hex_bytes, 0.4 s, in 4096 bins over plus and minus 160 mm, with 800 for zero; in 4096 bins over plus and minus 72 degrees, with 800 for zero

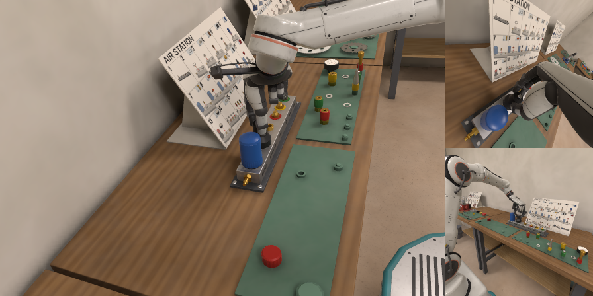R 28 497 778, -1 100 -1, -8 0 100, 28, tips 21 42 177, 35 90 179, 9 91 178, -15 61 79, -31 60 72. Base. Camera 598, -8 58 81, 99 13 0

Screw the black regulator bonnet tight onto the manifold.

8038057F97FB8007F0C1E7EF77B81280F85E810807851811800800800800800800800800800
